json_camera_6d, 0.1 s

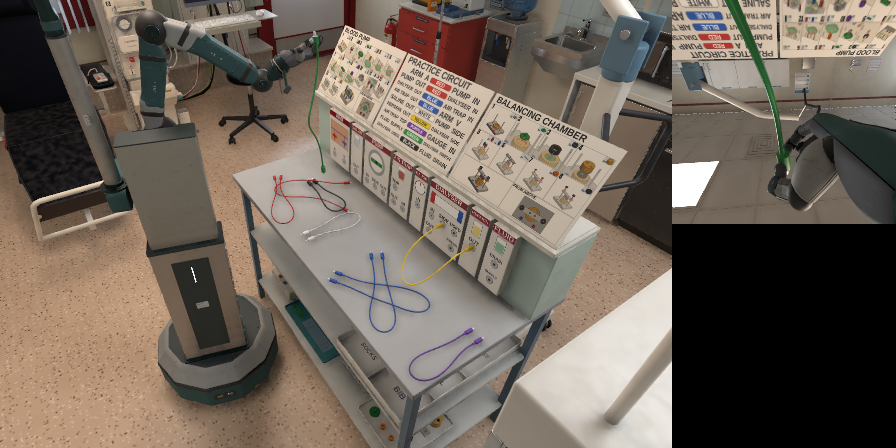R -59 -597 1403, 56 -34 -75, 57 -50 65, 5, tips 18 32 106, 19 59 108, 7 45 62. Base. Camera 1978, 0 -77 -64
{"arm": {"position": [-0.059, -0.597, 1.403], "rotation": [0.596, 0.798, 0.086, 0.573, -0.498, 0.651], "gripper": 0.005, "thumb": [0.018, 0.032, 0.106], "index": [0.019, 0.059, 0.108], "middle": [0.007, 0.045, 0.062]}, "base": [0.000, 0.000, 0.000]}

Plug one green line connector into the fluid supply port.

{"arm": {"position": [-0.060, -0.597, 1.403], "rotation": [0.597, 0.798, 0.086, 0.572, -0.498, 0.652], "gripper": 0.000, "thumb": [0.018, 0.036, 0.104], "index": [0.020, 0.049, 0.102], "middle": [0.007, 0.045, 0.062]}, "base": [0.000, 0.000, 0.000]}
